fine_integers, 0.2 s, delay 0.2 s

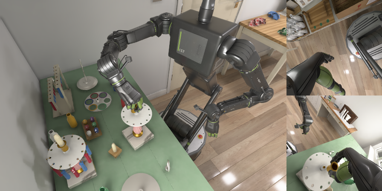R 520 16 1038, 0 -1 -100, -16 99 -1, 21, tips 16 27 124, 24 62 126, 7 64 125, -10 43 56, -22 42 51. L 85 269 698, -78 7 -62, -62 -19 76, 96, tips 15 12 123, 21 -106 124, 4 -106 125, -13 -107 122, -28 -104 102. Base. Camera 830 400 1630, -48 -49 -73, -71 70 -1
51981,1586,103761,2455,-31289,169,2054,1583,2721,12410,2359,6189,12556,708,6362,12522,-1044,4321,5556,-2195,4176,5057,8484,26875,69773,18691,-15851,-9622,9600,1505,1199,12309,2109,-10566,12423,399,-10620,12530,-1253,-10690,12154,-2813,-10437,10222,0,0,0

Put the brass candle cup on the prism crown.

50428,1454,103241,2449,-31194,147,573,1863,5429,11410,2086,4663,12036,598,4944,11920,-1068,4354,5536,-2152,4172,5053,8488,26886,69770,18704,-15853,-9631,9600,1505,1199,12309,2109,-10564,12424,399,-10618,12530,-1253,-10690,12154,-2813,-10437,10222,-17,-8,-3
